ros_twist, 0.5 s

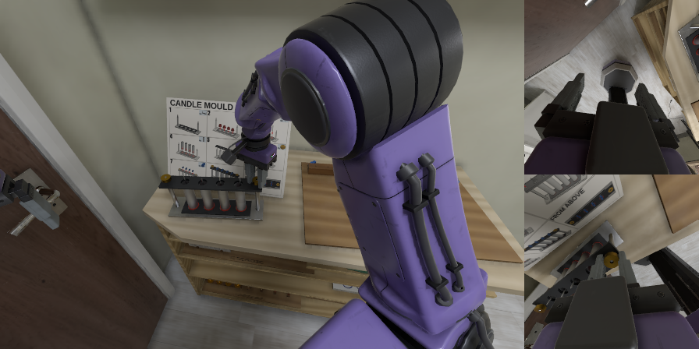R 488 -277 993, -1 1 -100, -91 -41 0, 26. L 510 187 1106, 0 0 -100, 0 -100 0, 94. Base. Head -34 43. Camera 117 -45 1426, 60 -41 -69, -56 -83 0

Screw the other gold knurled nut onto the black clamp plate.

right_twist: {linear: {x: 0.001, y: 0.001, z: 0.001}, angular: {x: -0.01, y: 0.01, z: -1.98}}
right_gripper: {position: 0.000}
left_twist: {linear: {x: 0.000, y: 0.000, z: 0.000}, angular: {x: 0.00, y: 0.00, z: 0.00}}
left_gripper: {position: 0.094}
cmd_vel: {linear: {x: 0.000, y: 0.000}, angular: {z: 0.000}}
head: {pan: 0.00, tilt: 0.00}
